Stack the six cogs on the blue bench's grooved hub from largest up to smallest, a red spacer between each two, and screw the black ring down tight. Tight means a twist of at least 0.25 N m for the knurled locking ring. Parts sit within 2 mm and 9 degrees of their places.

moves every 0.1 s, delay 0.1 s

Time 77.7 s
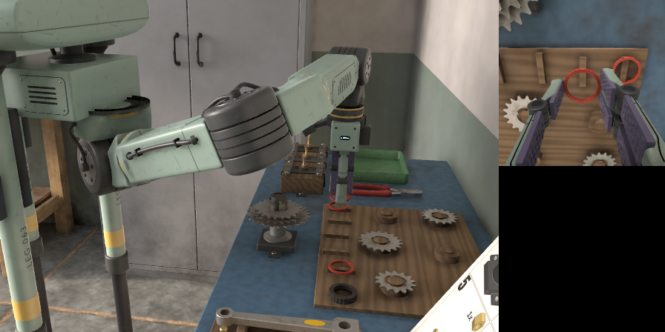C520 R546597480500600501518499598041e500546402

R483473490
R476479486
R471486484
R468492483
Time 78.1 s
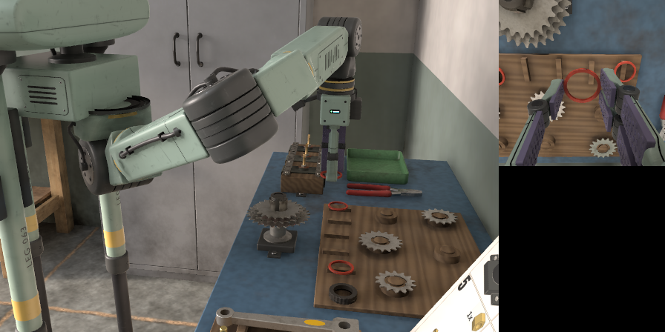C520 R537584475501600501518499598041e490540397

R468496483e474499482
R469498483
R470499484
R472502486
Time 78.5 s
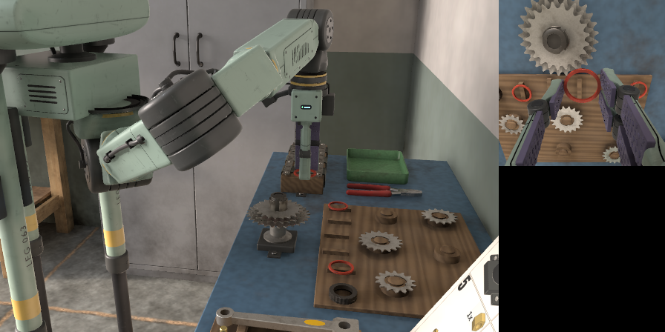C520 R523582467501600501518499598041e478541389

R478508489
R484513492
R492514495
R497513498
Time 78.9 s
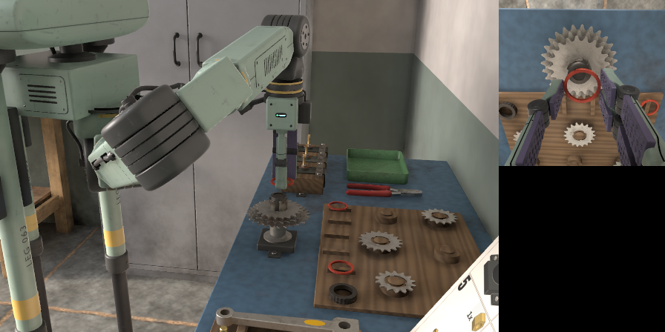C520 R514586463500600500518500598041e473545384

R500510500
R500506500
R500504500
R500503500
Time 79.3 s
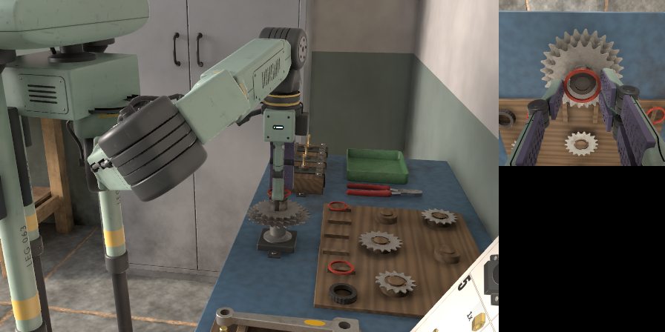C520 R514589462500600500518500598041e473547384

R500503500
R500503500
hold
hold
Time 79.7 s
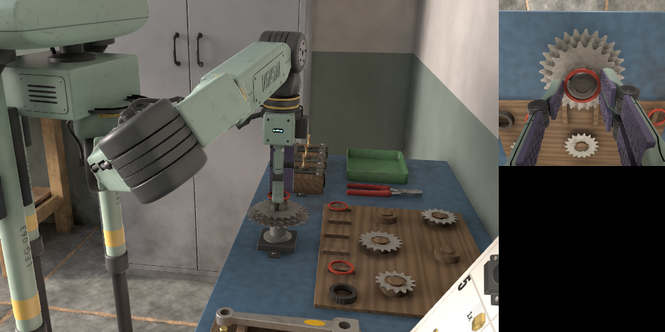C520 R514591462500600500518500598041e473547384

hold
R499500501
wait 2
R500501500
R500502500
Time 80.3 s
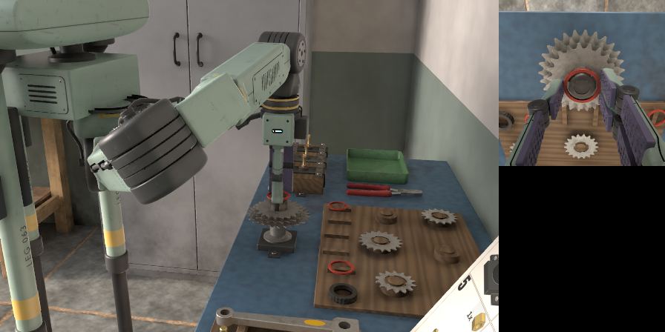C520 R514591463500600500518500598041e473547384

R500502500
R500502500
hold
R500502500
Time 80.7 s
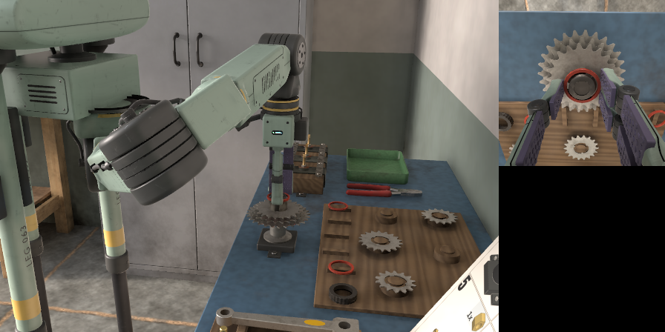C520 R514592463500600500518500598041e473548384

hold
R500501500
hold
hold
R500501500
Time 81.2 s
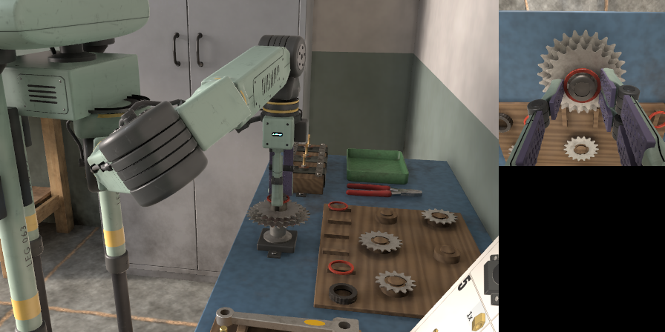C520 R514592463500600500518500598041e473548383

R500502500
R500504500
R500505500
R500505500
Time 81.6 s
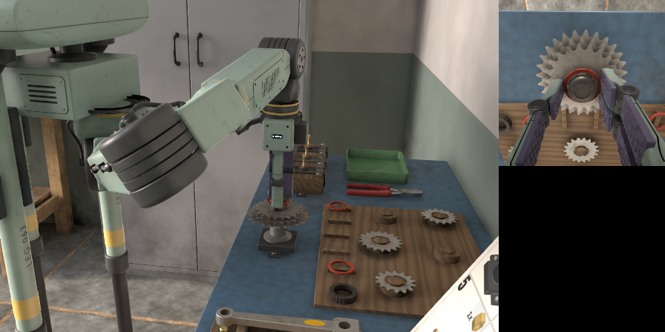C520 R514594463500600500518500598041e473549383

R500505500
R500505499
R500504499
R500503500
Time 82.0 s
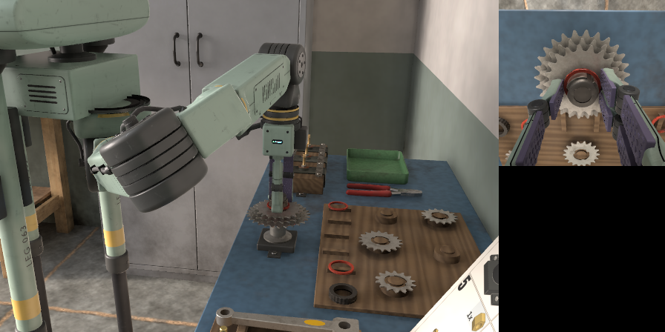C520 R514596462500600501518499598041e473550383

R500502500
hold
hold
R500501500500500500515
R500501500500500500511
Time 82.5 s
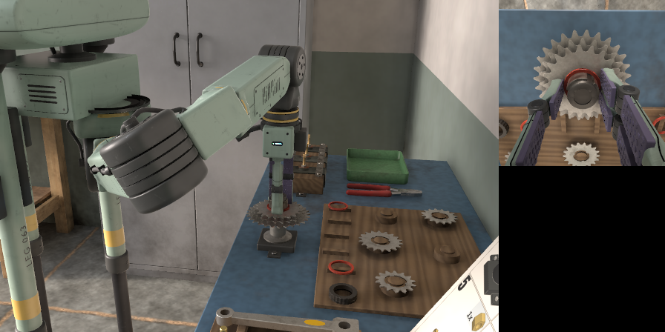C520 R514596462500600500518500598041e473550383

hold
hold
R500500500
Re498496501
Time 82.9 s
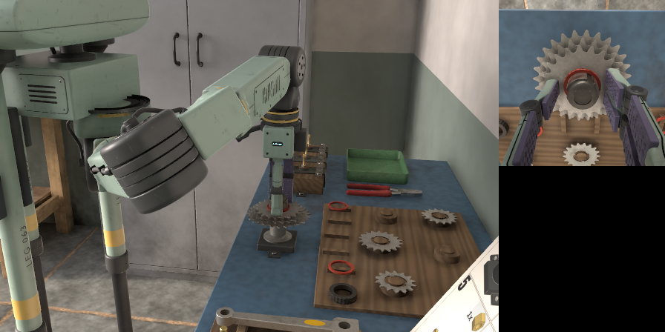C520 R514596462500600500518500598052e473550383

hold
hold
R500494500
R500487501500500500535
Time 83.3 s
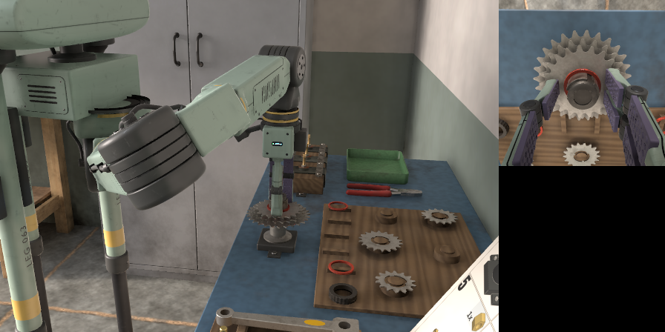C520 R514596462500600500518500598052e472548383

R500480501
R502476500
R513479498
R525485496500501500500
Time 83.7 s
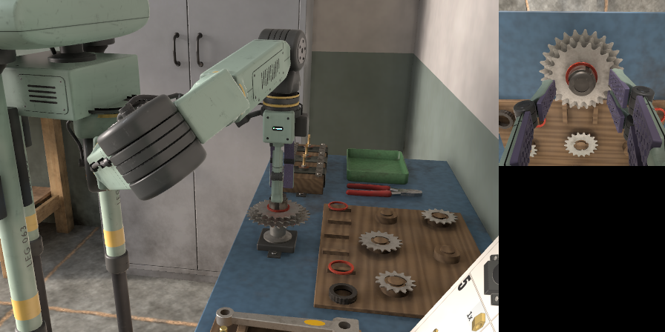C520 R515587463500600500518500598068e474545385

R534492494500503500500
R539498493499504500500
R541503493499503500500
R543506493500504499500e517500510
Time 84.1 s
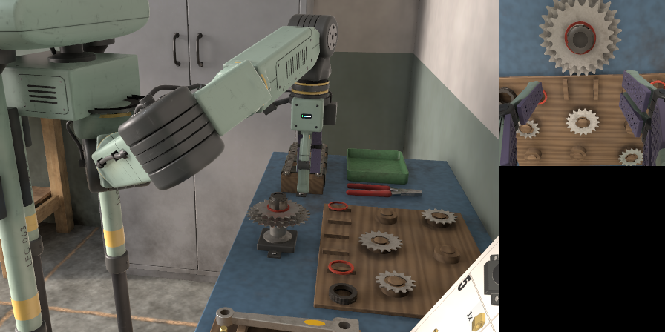C520 R528584460500600500521500598087e479544388

R543508492500504499500
R543510491500504499500
R539514492500504499500
R535518492500504499500
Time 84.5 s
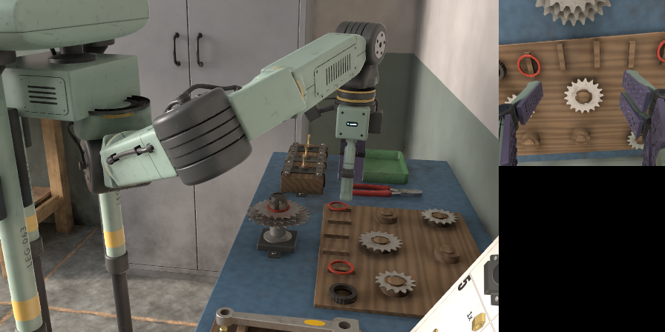C520 R549588456499600501528500596087e489547393

R527523494499504499500
R518528497499503499500
R510530499500502499500
R505527499
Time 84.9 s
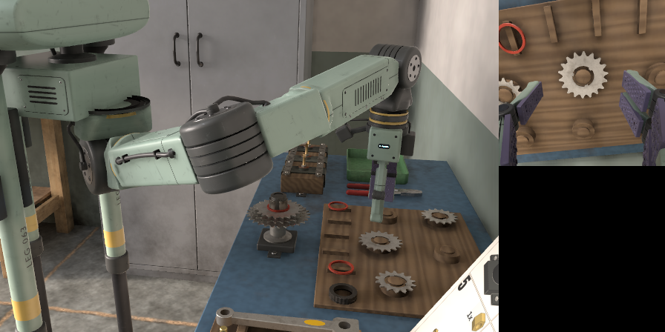C520 R559598454499600500532501595087e494552394

R502522500
R500517500500500499500
R500511500
R500506499
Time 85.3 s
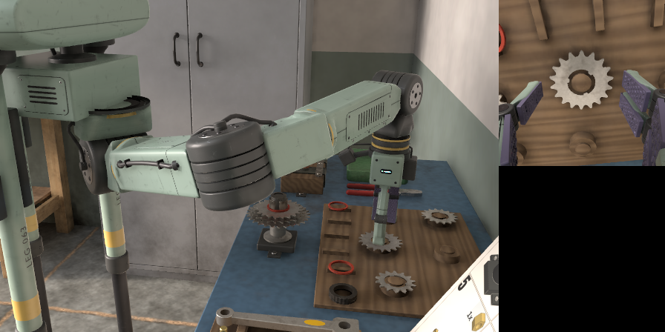C520 R560607454500600500533500594087e494555393

R500503500
R500502500
R500502500
hold
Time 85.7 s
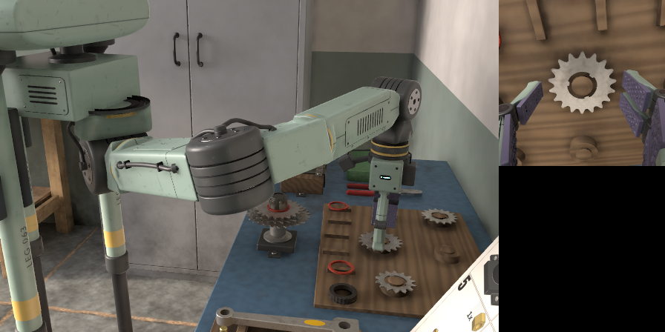C520 R560609454500600500533500594087e494556393

hold
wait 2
R500501501
R500503501
R500504500
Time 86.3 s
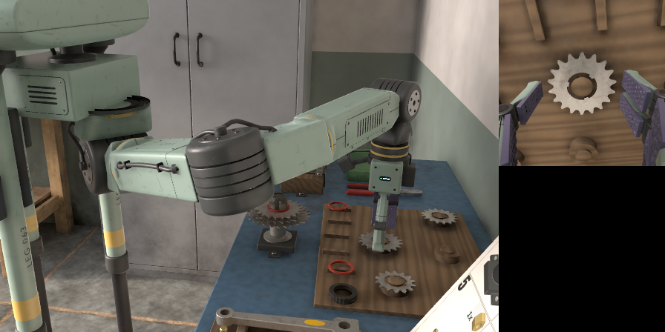C520 R560610454500600500533500594087e494557393

R500504500
R500503500
hold
hold
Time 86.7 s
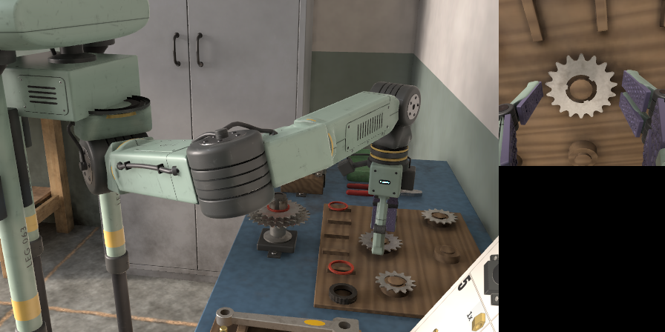C520 R560611454500600500533500594087e494557393

hold
R500500499500500500477
hold
hold
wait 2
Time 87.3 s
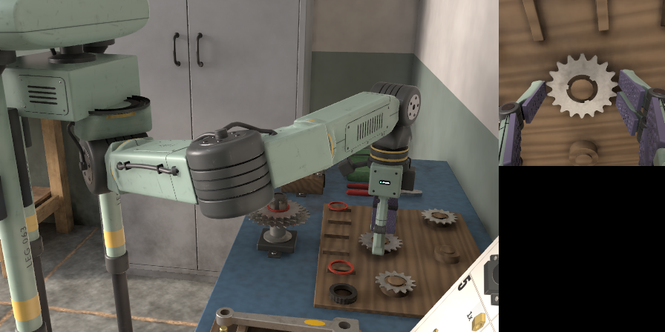C520 R560611454500600500533500594076e494557393

hold
hold
hold
hold
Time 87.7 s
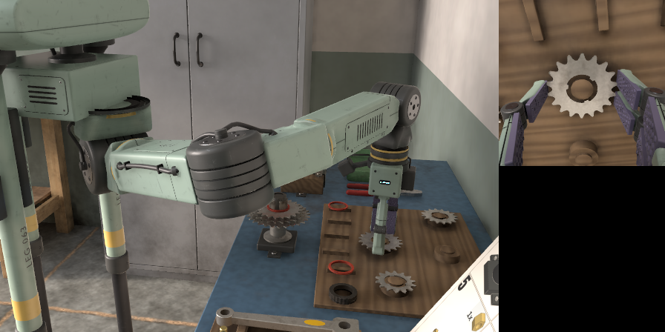C520 R560611454500600500533500594075e494557393

hold
R500496501
R500490501
R500484501
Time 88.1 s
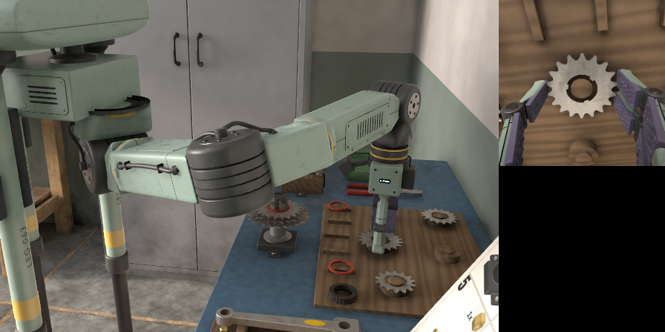C520 R560609454500600500533500594075e494556393

R500481501500499500500
R500477500500498500500
R500474500500496500500
R496472501500495500500
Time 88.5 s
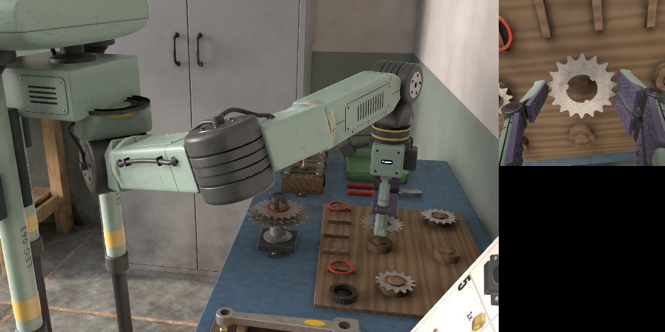C520 R560600454500600500531500595075e494553394

R491472501500495500500
R484474502500495500500
R477478504500494501500
R471485506500494501500
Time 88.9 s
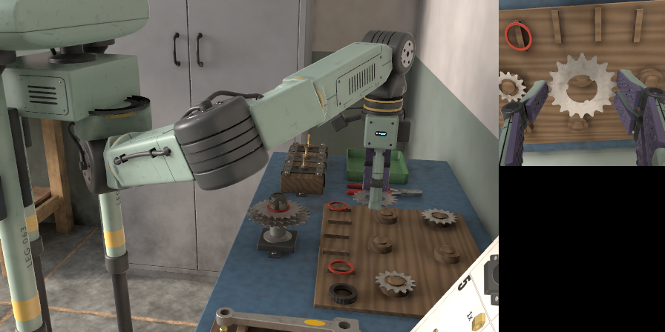C520 R553587456501600500521500598075e490547394

R467490506500494501500
R465493506500494500500
R464494506500494501500e483495491
R466496506500495501500
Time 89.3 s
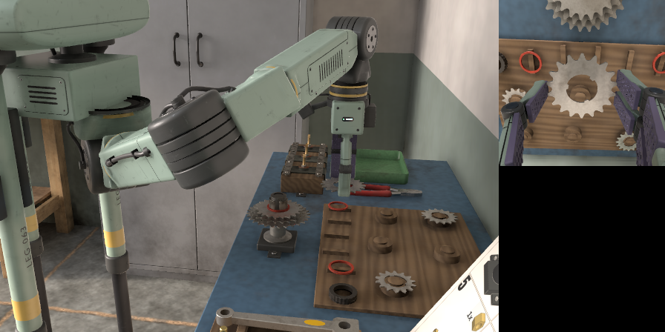C520 R538584458501600500512500599075e483545390

R467497506500495501500
R469499506500494501500
R470500505500495501500
R472501505500495501500
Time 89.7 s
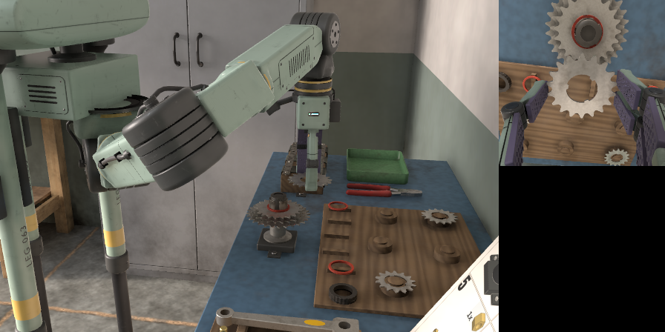C520 R524583461501600500504500600075e477545387

R474502504501496501500
R480506504501498501500
R485509503
R491511502
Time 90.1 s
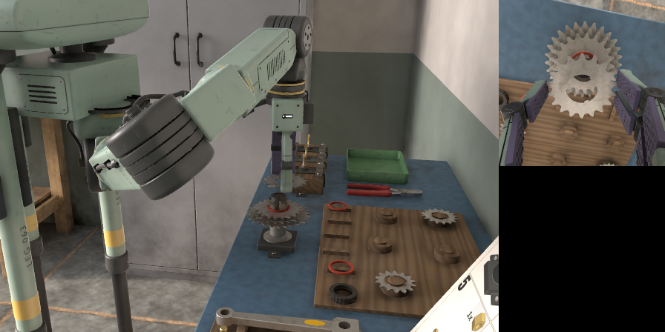C520 R515585462500600500500500600075e475546385

R496511502
R499509501e498501499
R500505500
R500503500
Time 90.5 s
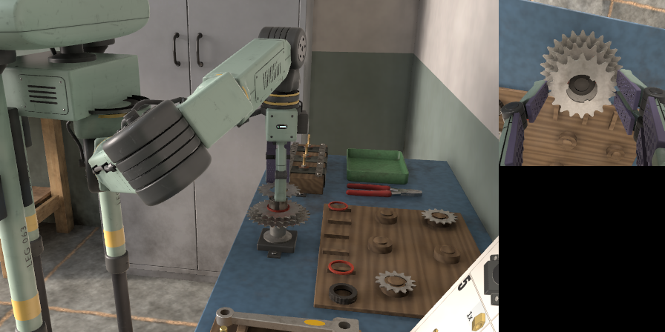C520 R513589463500600500500500600075e474548384

R500504500
R500503500
R500502500
hold
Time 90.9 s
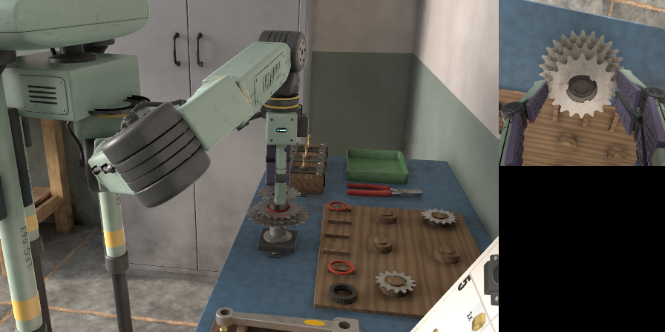C520 R514590463500600500500500600075e474548384

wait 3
R499500500
R499501500
R500502500
R500503500
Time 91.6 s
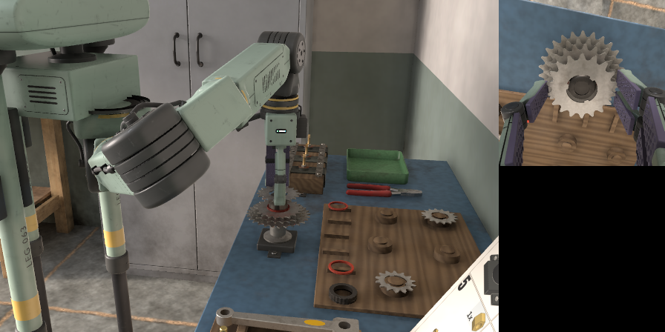C520 R513591463500600500500500600075e474549384

R500502500
R500501500
R500501500
R500502500
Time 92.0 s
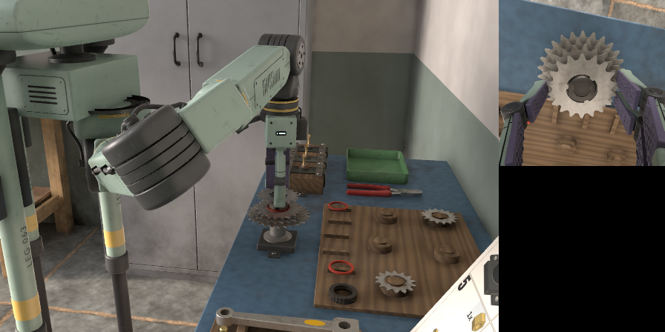C520 R513592463500600500500500600075e474549383

R500502500
R500502500
hold
R500501500
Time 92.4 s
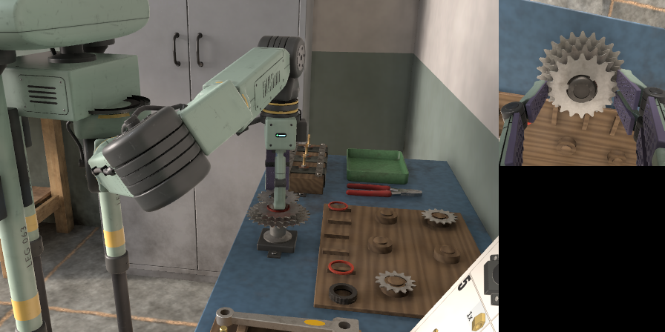C520 R513593463500600500500500600075e474549383

R500502500
hold
R500501500
hold
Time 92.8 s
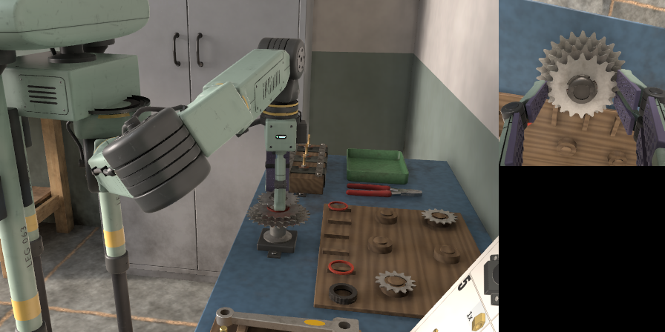C520 R513593463500600500500500600075e474550383

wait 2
R500501500
R500502500
R500503500
R501503500
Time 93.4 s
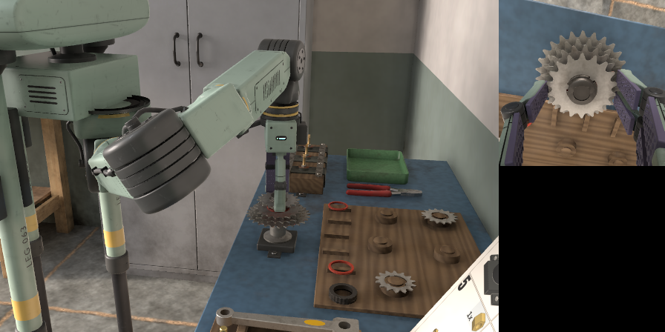C520 R513594463500600500500500600075e474550383

R501504500
R500504500
R500504500
R500504500
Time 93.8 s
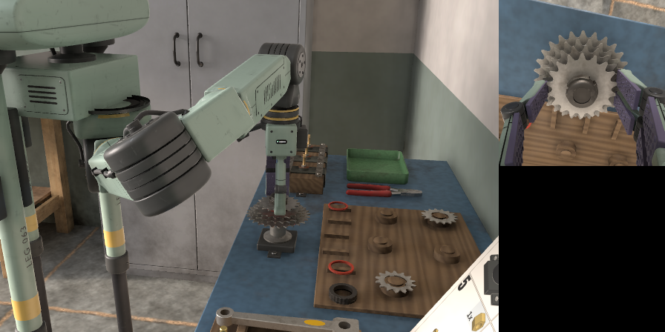C520 R513596463500600500500500600075e474551383

R500503500
R500502500
hold
hold
R500502500500500500514
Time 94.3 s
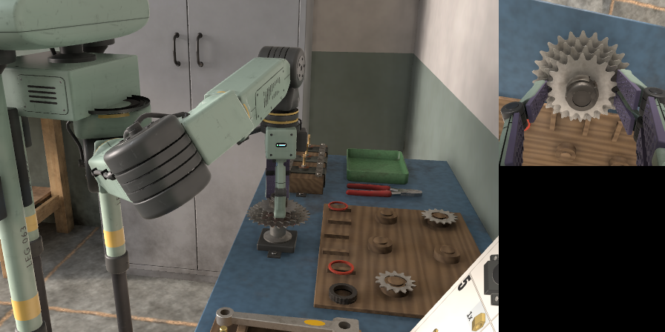C520 R513597463500600500500500600075e474551383

R500502500500500500511
hold
hold
hold
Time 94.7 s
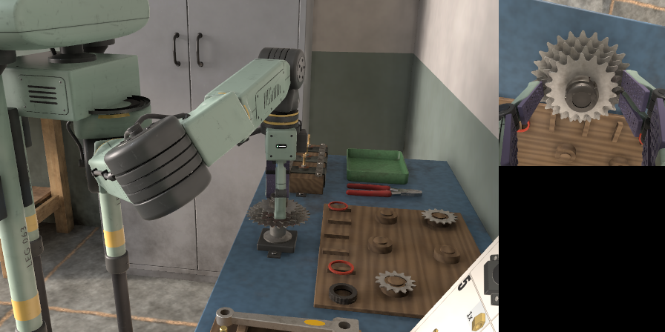C520 R514597463500600500500500600086e474552383

hold
R500493500
R500485500
R500478500
R501475498500500500463
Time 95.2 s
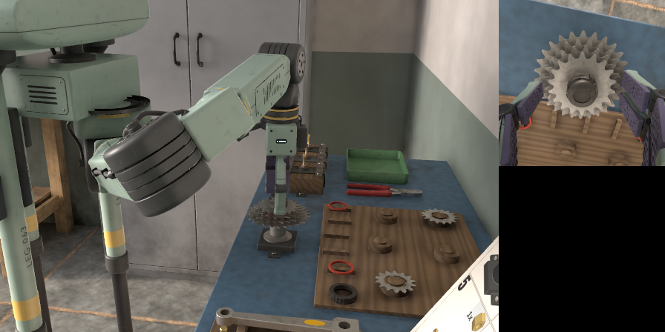C520 R513594463500600500500500600086e474550383

R508477490499501500500
R515483481500502500500
R522492473500503500500e490500496
R526500469500504500500e483490498
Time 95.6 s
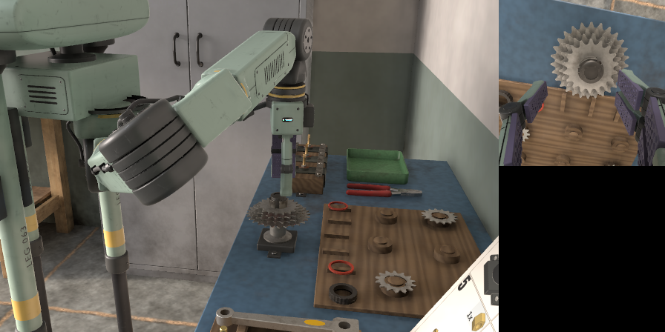C520 R518584457500600501502499600069e471548383

R529504469500505500500e486491498
R529508469499505500500
R527514469499505499500
R524519470499505499500
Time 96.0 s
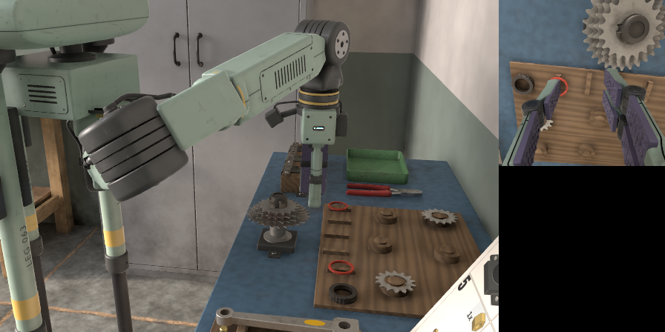C520 R531586443499600500510500600049e468548381

R520525476500505499500
R515531484500504499500
R508531492499503499500
R504528497
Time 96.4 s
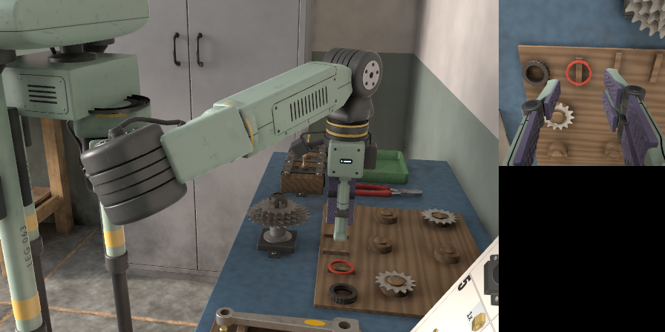C520 R538596434500600501516499599049e468553380

R501523499500501500500
R500518500
R500511500
R499507501
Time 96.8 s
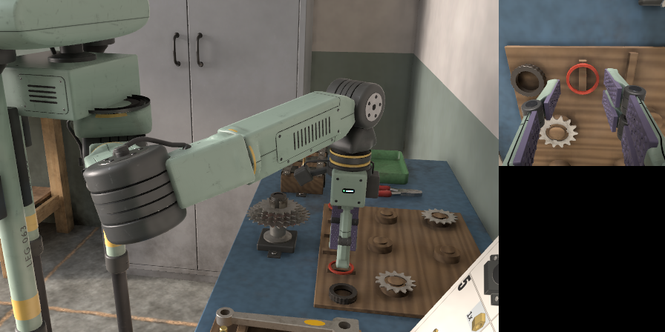C520 R539607433500600500518500598049e468559379

R500504501
hold
R500501500
hold
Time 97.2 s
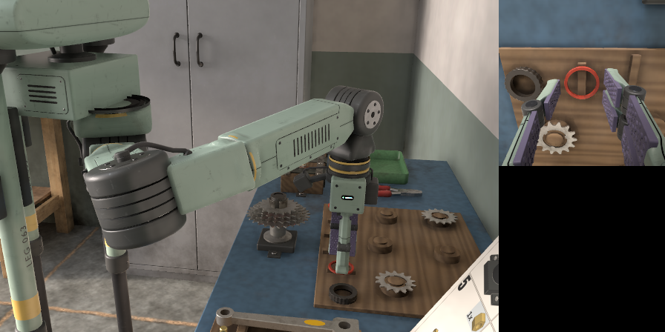C520 R539609433500600500518500598049e468559378

R500500500
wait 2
R500501500
R500503500
R500504500
R500504500
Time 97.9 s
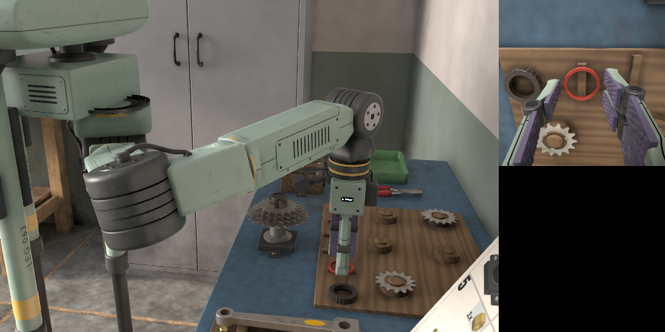C520 R539610433500600500518500598049e468560378

R500503500
R500503500
hold
hold
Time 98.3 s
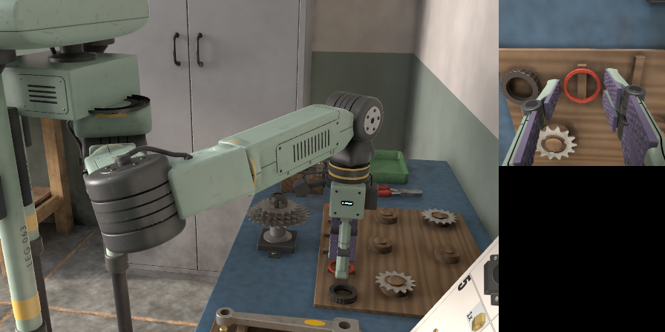C520 R539611433500600500518500598049e468560378

hold
R500500500500500500486
hold
hold
hold
